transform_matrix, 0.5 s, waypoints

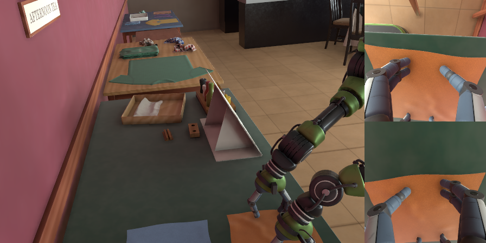R 440 -96 17, -1 0 -100, -100 6 1, 59, tips 0 -39 146, 12 38 147, -12 38 146. L 451 96 17, -1 0 -100, 100 -6 -1, 60, tips 0 39 146, 12 -38 147, -12 -38 147. Base. Camera 761 713 743, -8 -90 -42, -99 12 -7
right matrix: -0.058 -0.998 -0.012 0.440 -0.998 0.058 0.004 -0.096 -0.003 0.012 -1.000 0.017; gripper: 0.059; thumb: 0.000 -0.039 0.146; index: 0.012 0.038 0.147; middle: -0.012 0.038 0.146
left matrix: 0.056 0.998 -0.008 0.451 0.998 -0.056 0.004 0.096 0.003 -0.009 -1.000 0.017; gripper: 0.060; thumb: 0.000 0.039 0.146; index: 0.012 -0.038 0.147; middle: -0.012 -0.038 0.147
base: 0.000 0.000 0.000

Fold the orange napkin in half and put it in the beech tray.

right matrix: -0.058 -0.998 -0.013 0.439 -0.998 0.058 0.003 -0.096 -0.002 0.014 -1.000 0.014; gripper: 0.050; thumb: 0.000 -0.034 0.145; index: 0.012 0.032 0.147; middle: -0.012 0.033 0.146
left matrix: 0.056 0.998 -0.010 0.450 0.998 -0.056 0.004 0.096 0.003 -0.010 -1.000 0.015; gripper: 0.051; thumb: 0.000 0.034 0.146; index: 0.012 -0.033 0.147; middle: -0.012 -0.034 0.147
